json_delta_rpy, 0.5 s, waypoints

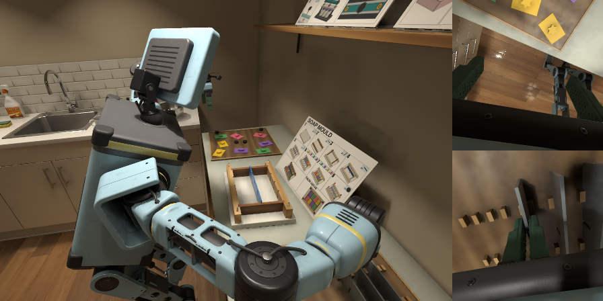R 527 -459 58, 0 0 -100, 98 -18 0, 7. L 397 447 281, 0 0 -100, 0 -100 0, 110. Base. Camera 117 -729 674, 26 83 -49, 94 -33 -4

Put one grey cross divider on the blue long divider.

{"right": {"position": {"x": -0.1, "y": -0.1, "z": 11.2}, "rotation": {"roll": 0.0, "pitch": 0.0, "yaw": -0.5}, "grip": 0.00}, "left": {"position": {"x": 0.0, "y": 0.1, "z": 0.0}}, "base": {"forward": -0.8, "left": 0.0, "turn_left": 0.0}}
